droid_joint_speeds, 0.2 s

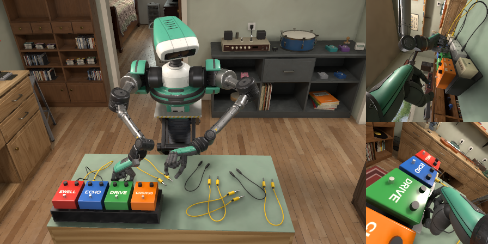R joints 99 13 -107 50 70 -97 129, 649 -200 80, 11 0 -99, -1 -100 0, 1, tips 16 35 106, 19 57 108, 6 45 63, -10 43 56, -22 42 51. L joints 109 33 -120 81 41 11 18, 675 18 167, 72 -28 -64, -2 91 -42, 13, tips 15 -27 124, 15 -67 125, 7 -43 74, -10 -40 66, -21 -39 60. Torso joints 263. Base. Camera 1598 129 992, -85 -5 -53, -5 100 -3

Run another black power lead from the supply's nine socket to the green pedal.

[0.00, -0.01, 0.00, -0.01, 0.00, 0.00, -0.01, 0.84, 0.000, -0.058, 0.006, -0.011, 0.062, -0.001, 0.000, -0.005, 0.025, 0.001, -0.016, 0.015, -0.002, -0.010, 0.020, 0.00, 0.00, 0.00, -0.01, 0.00, 0.00, 0.00, 0.87, 0.000, 0.000, 0.000, 0.000, 0.000, 0.000, 0.000, 0.000, 0.000, 0.000, 0.000, 0.000, 0.000, 0.000, 0.000, 0.000, 0.000, 0.000, 0.00]
